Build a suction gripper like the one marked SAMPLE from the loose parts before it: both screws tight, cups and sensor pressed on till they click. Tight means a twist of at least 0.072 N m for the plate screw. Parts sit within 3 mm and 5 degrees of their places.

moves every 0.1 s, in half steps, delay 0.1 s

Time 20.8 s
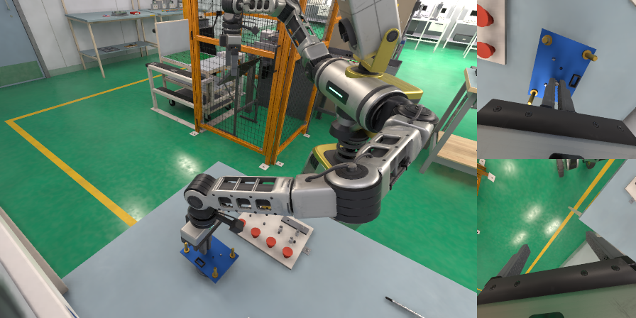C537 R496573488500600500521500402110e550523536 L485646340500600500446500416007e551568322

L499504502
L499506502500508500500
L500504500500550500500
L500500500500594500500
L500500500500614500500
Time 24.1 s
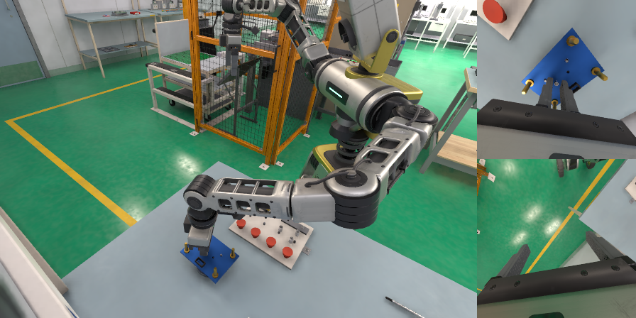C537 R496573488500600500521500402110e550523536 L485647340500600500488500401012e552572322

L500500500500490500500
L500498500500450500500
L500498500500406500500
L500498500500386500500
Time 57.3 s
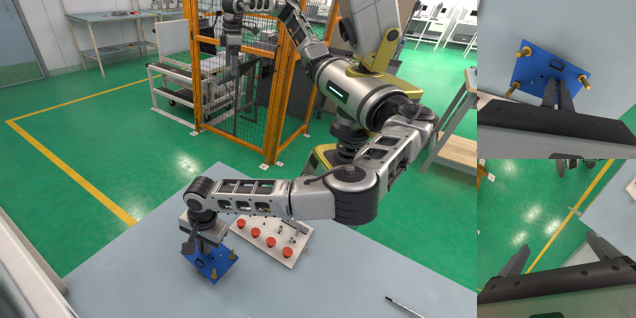C537 R496573488500600500521500402110e550523536 L485647340500600500421500561007e551570322

L500502500500602500500
L500502500500592500500
L500502500500580500500
L501502498500558500500
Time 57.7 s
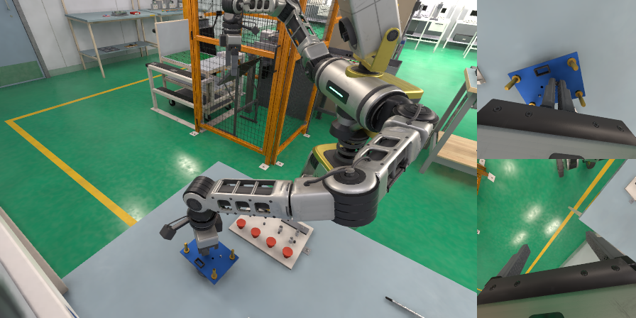C537 R496573489500600500521500402110e550523536 L485647340500600500482500598007e551571322

L501502498500536500514
L501502498500516500505
hold
L499500502
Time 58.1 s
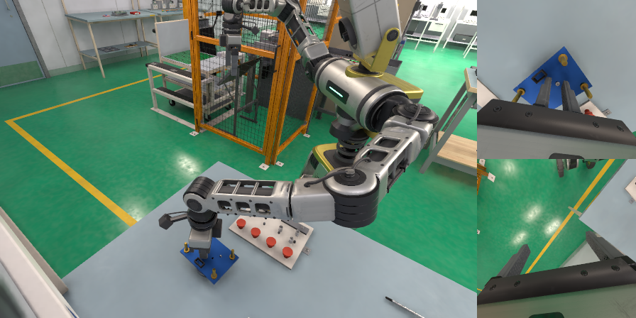C537 R496573488500600500521500402110e550523536 L485647340500600500505500600012e552571322

hold
L499496502
L500492500500494500500
L500492500500456500500
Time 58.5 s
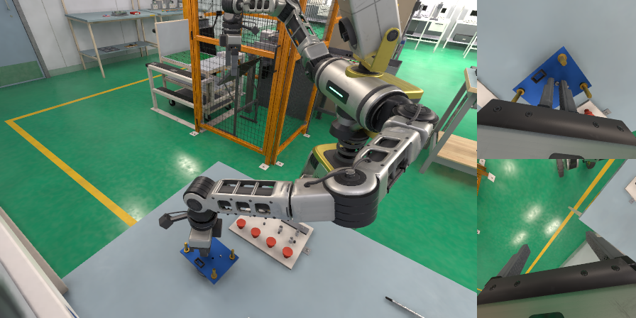C537 R496573488500600500521500402110e550523536 L485647340500600500503500600012e552571322

L500498500500416500500
L500500500500400500500e497492501
L500500500500396500500
L499498502500396500500
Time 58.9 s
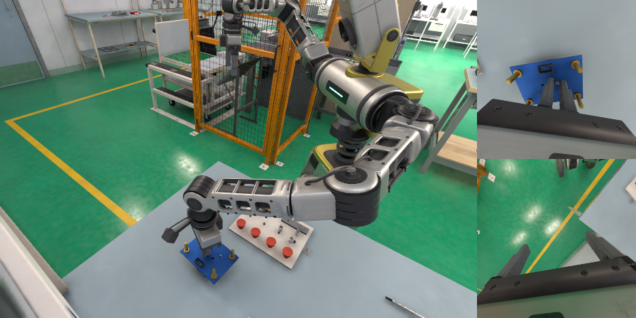C537 R496573488500600500521500402110e550523536 L485646340500600500438500578012e551570322

L500500500500396500500
L500500500500396500500
L500500500500396500500
L500500500500396500500
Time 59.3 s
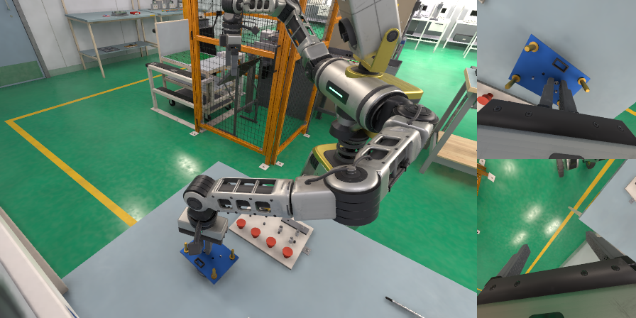C537 R496573488500600500521500402110e550523536 L485646340500600500401500511012e552570322

L501500498500396500500
L501500498500396500500
L500500500500402500500e495494502
L500500500501438498500
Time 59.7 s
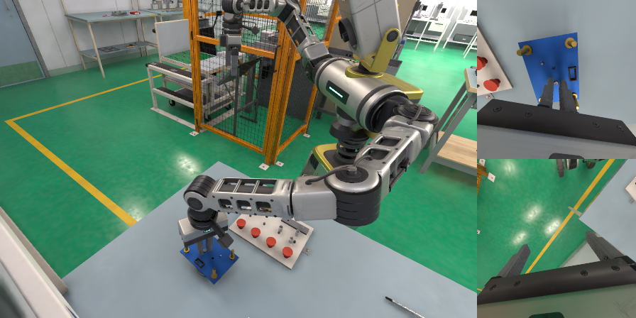C537 R496573488500600500521500402110e550523536 L485646340500600500421500438012e551569322

L499500502
L500500500500498500500
hold
hold
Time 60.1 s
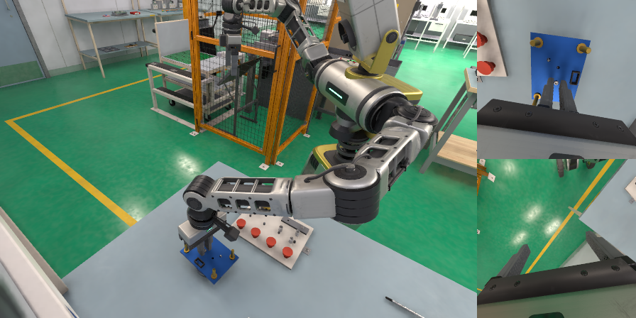C537 R496573488500600500521500402110e551524536 L485646340500600500427500431012e551569322

L500504500
L500508500500500500488
hold
hold
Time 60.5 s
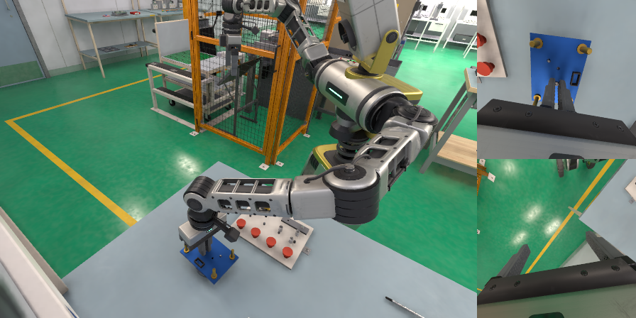C537 R496573489500600500521500402110e551524536 L485647340500600500427500431007e551569322

L500502500
L500502500500508500500
L500504500500546500500
L500508500500588500500
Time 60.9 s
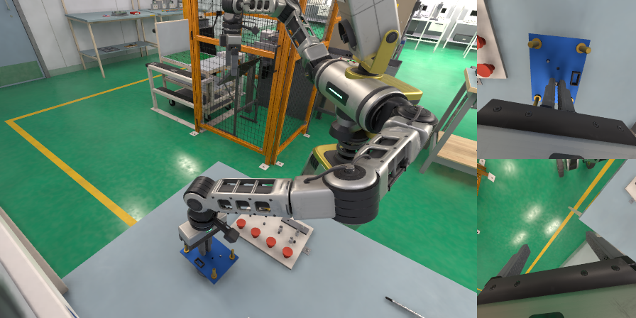C537 R496573489500600500521500402110e551524536 L485647340500600500418500443007e551570322

L500508500500606500500
L500510500500610500500
L500510500500610500500
L502510501500610500500
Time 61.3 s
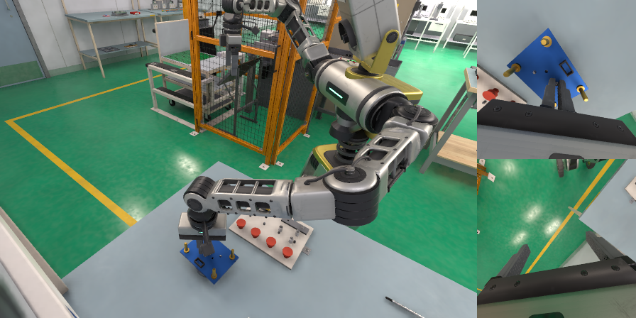C537 R497573489500600500521500402110e551524536 L485647340500600500402500520007e551571322

L502510501500612500500e500500500
L502510501501612498500
L502510501499612497500
L502510501500612500500
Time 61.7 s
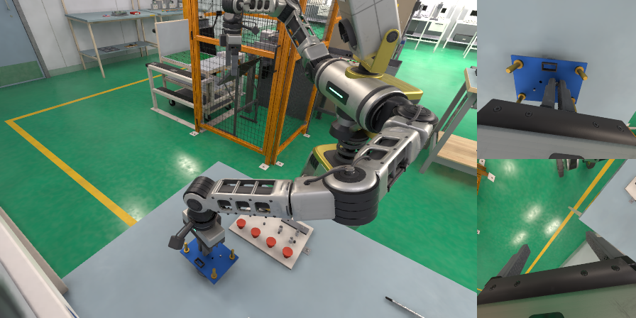C537 R496573489500600500521500402110e550523536 L485647340500600500449500586007e551571322

L502510501500612500500
L503510499500612500500
L503508499501612498500
L503508499499612497500
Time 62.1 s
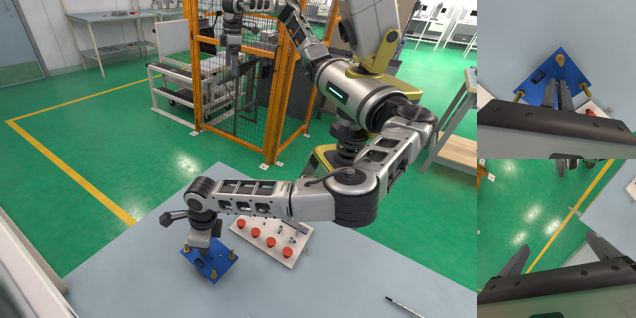C537 R496573489500600500521500402110e550523536 L485647340500600500529500596007e552571322

L502508501500612500500
L502508501500610500500e500500500
L502508501500600500500e497500501
L502508501500586500500e497500501
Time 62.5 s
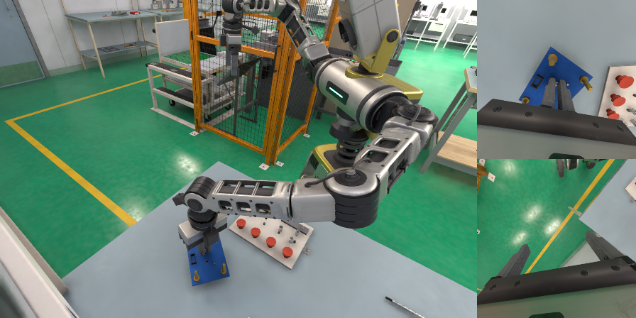C537 R496573489500600500521500402110e550523536 L485647340499600500589501546007e552571322

L502504501501562498500
L503502499501540498500
L500500500500520500500
hold
